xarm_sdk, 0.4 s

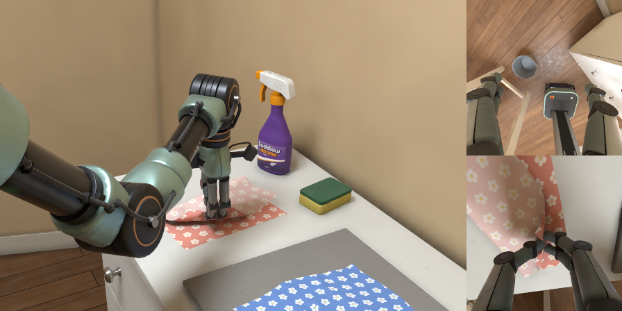R 588 -335 893, -1 1 -100, -81 -59 0, 0, tips 0 -7 144, 12 6 146, -12 5 146. L 656 238 910, 0 0 -100, 0 -100 0, 126, tips 0 75 145, 12 -74 147, -12 -74 147. Camera -279 -621 1477, 86 24 -45, 28 -96 2
right.set_servo_cartesian([588.3, -335.4, 892.9, -180.0, 0.6, -54.1])
right.set_gripper_position(0)
right.move_thumb(0.0, -6.8, 143.8)
right.move_index(11.5, 5.8, 145.7)
right.move_middle(-11.5, 5.4, 145.6)
left.set_servo_cartesian([656.2, 237.6, 910.2, -179.9, 0.1, 0.1])
left.set_gripper_position(850)
left.move_thumb(0.0, 75.2, 145.4)
left.move_index(11.5, -74.1, 146.5)
left.move_middle(-11.5, -74.1, 146.5)

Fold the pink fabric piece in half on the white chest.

right.set_servo_cartesian([566.9, -317.2, 890.4, -180.3, 0.5, -70.9])
right.move_thumb(0.0, -5.7, 142.7)
right.move_index(11.5, 4.9, 145.1)
right.move_middle(-11.5, 3.8, 145.2)
left.set_servo_cartesian([656.3, 237.9, 910.2, -180.0, 0.1, 0.1])
